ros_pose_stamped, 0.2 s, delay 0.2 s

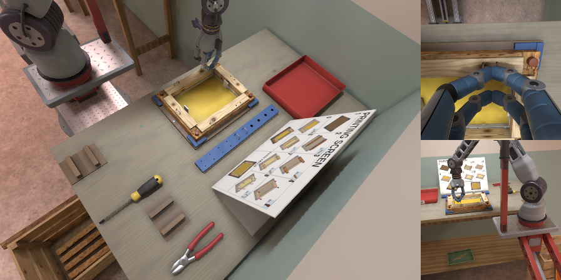R 607 412 914, 0 0 -100, 0 100 0, 0, tips 18 -3 146, 18 6 147, -18 6 146, -18 -3 146. Base. Camera 1036 -15 1505, -27 35 -90, 65 75 10
pose: {position: {x: 0.6072, y: 0.4118, z: 0.9135}, orientation: {x: 0.001, y: -1.000, z: -0.001, w: 0.000}}
gripper: {position: 0.0000}
thumb: {thumb_x: 0.0184, thumb_y: -0.0030, thumb_z: 0.1457}
index: {index_x: 0.0184, index_y: 0.0057, index_z: 0.1469}
middle: {middle_x: -0.0184, middle_y: 0.0058, middle_z: 0.1455}
ring: {ring_x: -0.0184, ring_y: -0.0031, ring_z: 0.1458}
base: {forward: 0.0000, left: 0.0000, turn_left: 0.000}

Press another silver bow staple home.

pose: {position: {x: 0.6068, y: 0.4120, z: 0.9089}, orientation: {x: 0.001, y: -1.000, z: 0.000, w: 0.000}}
thumb: {thumb_x: 0.0184, thumb_y: 0.0282, thumb_z: 0.1225}
index: {index_x: 0.0184, index_y: -0.0399, index_z: 0.1084}
middle: {middle_x: -0.0184, middle_y: -0.0366, middle_z: 0.1110}
ring: {ring_x: -0.0184, ring_y: 0.0394, ring_z: 0.1093}
base: {forward: -0.0001, left: 0.0000, turn_left: 0.000}
